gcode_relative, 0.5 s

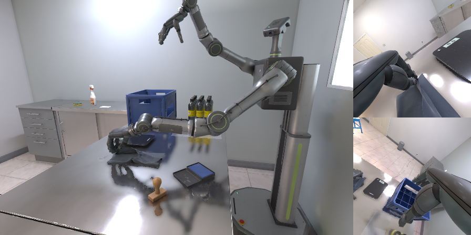R 696 140 612, 0 0 -100, 100 0 0, 114, tips 18 -13 147, 25 124 148, 5 125 149, -15 125 145, -33 123 122. L 898 524 35, 37 -3 -93, -93 5 -37, 0, tips 17 -49 148, 25 -61 150, 5 -56 149, -15 -57 145, -33 -60 130. Camera 386 1270 426, 23 -94 -25, -97 -24 -1

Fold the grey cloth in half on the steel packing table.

T1 G91 G1 X-0.2 Y0.2 Z0.1
T2 G91 G1 X2.5 Y-1.6 Z-2.9 A0.4 B0.5 C0.7 S0.0
